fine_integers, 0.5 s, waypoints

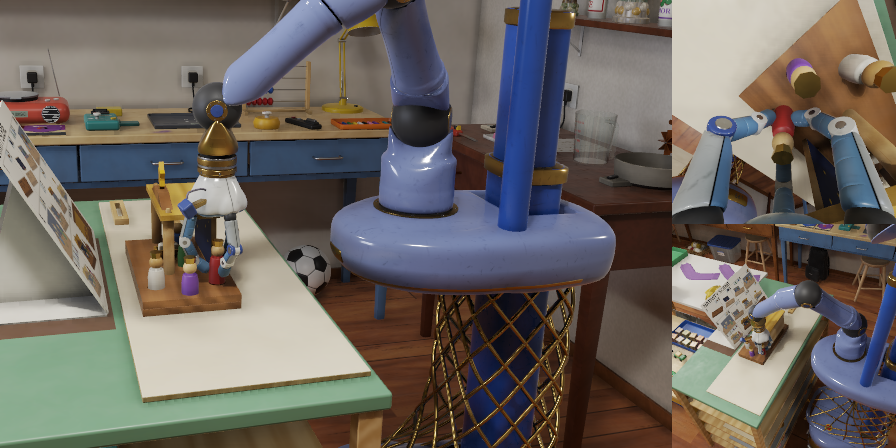R 464 149 63, 0 0 -100, 35 -94 0, 20, tips 0 -19 145, 15 9 144, -15 8 145. Base. Camera 696 1396 521, -31 -90 -29, -95 31 4
46397,14878,6307,30891,5571,9,2003,0,-1913,14521,1517,898,14441,-1525,812,14459,0,0,0

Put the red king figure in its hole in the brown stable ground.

46211,14766,5878,30903,5571,14,502,0,-683,13948,83,-41,13623,-51,-129,13528,-2,0,-1
